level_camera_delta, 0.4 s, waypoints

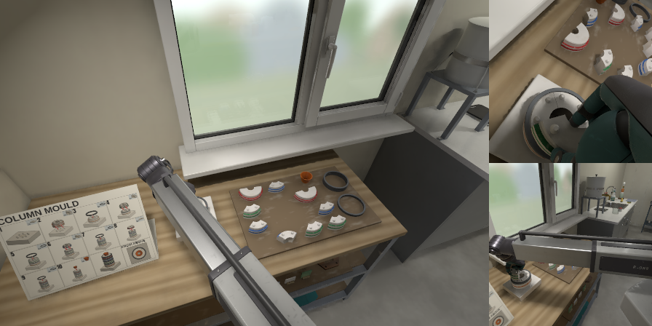R -239 730 583, -30 95 7, 93 28 25, 5, tips 16 27 122, 16 63 122, 7 32 70, -8 29 64, -17 31 57. Base. Camera 883, 0 68 74, 100 0 0

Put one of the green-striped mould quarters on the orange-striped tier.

R497504500500501500495t502513496i501493498r500500499l501500501 B500500500
